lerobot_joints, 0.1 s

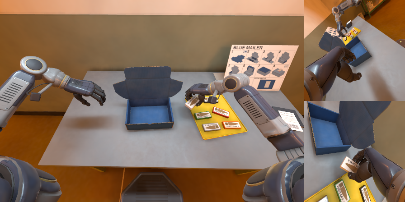R joints 64 59 -78 95 73 -68 -24, 503 -223 131, 0 -1 -100, 69 73 0, 39, tips 16 19 124, 21 73 125, 3 73 125, -13 72 122, -27 69 110. L joints 70 74 -78 84 116 -88 -75, 438 268 202, 0 -14 -99, -2 99 -14, 51, tips 15 -14 124, 21 -80 125, 4 -81 125, -12 -81 122, -28 -83 109. Torso joints 602. Base. Head 0 53. Camera 108 0 656, 60 0 -80, 0 -100 0
{"right_j1.pos": 64.1, "right_j2.pos": 59.0, "right_j3.pos": -78.1, "right_j4.pos": 94.7, "right_j5.pos": 73.3, "right_j6.pos": -68.4, "right_j7.pos": -24.2, "right_grip.pos": 40, "right_thumb_x.pos": 15.8, "right_thumb_y.pos": 19.0, "right_thumb_z.pos": 124.3, "right_index_x.pos": 20.7, "right_index_y.pos": 72.6, "right_index_z.pos": 125.5, "right_middle_x.pos": 3.4, "right_middle_y.pos": 72.5, "right_middle_z.pos": 125.3, "right_ring_x.pos": -12.8, "right_ring_y.pos": 72.1, "right_ring_z.pos": 121.6, "right_little_x.pos": -27.3, "right_little_y.pos": 68.9, "right_little_z.pos": 109.6, "left_j1.pos": 69.6, "left_j2.pos": 73.9, "left_j3.pos": -78.0, "left_j4.pos": 84.0, "left_j5.pos": 116.4, "left_j6.pos": -88.2, "left_j7.pos": -74.6, "left_grip.pos": 54, "left_thumb_x.pos": 15.4, "left_thumb_y.pos": -13.8, "left_thumb_z.pos": 124.2, "left_index_x.pos": 21.0, "left_index_y.pos": -79.8, "left_index_z.pos": 125.2, "left_middle_x.pos": 4.2, "left_middle_y.pos": -80.6, "left_middle_z.pos": 125.3, "left_ring_x.pos": -12.5, "left_ring_y.pos": -81.3, "left_ring_z.pos": 121.5, "left_little_x.pos": -27.5, "left_little_y.pos": -83.3, "left_little_z.pos": 109.5, "t1.pos": 602.4, "forward.pos": 0.0, "left.pos": 0.0, "turn_left.pos": 0.0, "pan.pos": 0.1, "tilt.pos": 52.7}

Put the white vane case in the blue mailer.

{"right_j1.pos": 64.2, "right_j2.pos": 55.7, "right_j3.pos": -81.3, "right_j4.pos": 104.4, "right_j5.pos": 57.8, "right_j6.pos": -68.0, "right_j7.pos": 0.0, "right_grip.pos": 25, "right_thumb_x.pos": 16.5, "right_thumb_y.pos": 41.3, "right_thumb_z.pos": 119.3, "right_index_x.pos": 20.1, "right_index_y.pos": 60.0, "right_index_z.pos": 123.1, "right_middle_x.pos": 3.7, "right_middle_y.pos": 66.0, "right_middle_z.pos": 123.7, "right_ring_x.pos": -12.6, "right_ring_y.pos": 69.8, "right_ring_z.pos": 120.9, "right_little_x.pos": -27.2, "right_little_y.pos": 68.8, "right_little_z.pos": 109.6, "left_j1.pos": 69.6, "left_j2.pos": 73.9, "left_j3.pos": -78.0, "left_j4.pos": 83.9, "left_j5.pos": 116.4, "left_j6.pos": -88.2, "left_j7.pos": -74.6, "left_grip.pos": 54, "left_thumb_x.pos": 15.4, "left_thumb_y.pos": -13.6, "left_thumb_z.pos": 124.2, "left_index_x.pos": 21.1, "left_index_y.pos": -79.8, "left_index_z.pos": 125.3, "left_middle_x.pos": 4.2, "left_middle_y.pos": -80.6, "left_middle_z.pos": 125.3, "left_ring_x.pos": -12.5, "left_ring_y.pos": -81.1, "left_ring_z.pos": 121.5, "left_little_x.pos": -27.6, "left_little_y.pos": -83.2, "left_little_z.pos": 109.5, "t1.pos": 602.4, "forward.pos": 0.0, "left.pos": 0.1, "turn_left.pos": 0.0, "pan.pos": 0.1, "tilt.pos": 52.7}
